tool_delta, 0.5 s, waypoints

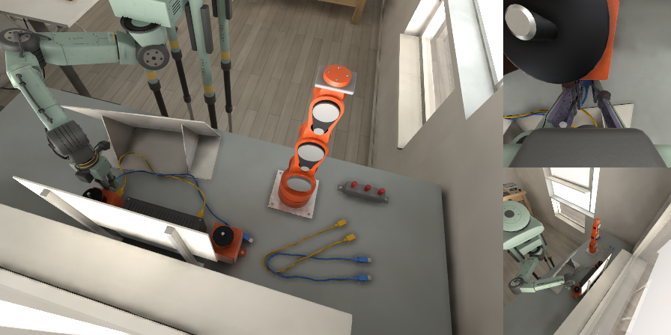R -442 804 404, -1 100 -4, -97 0 26, 15. Base. Camera 860, 2 86 51, 100 -3 0

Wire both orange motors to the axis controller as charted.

R497500500500502501485 B501500500
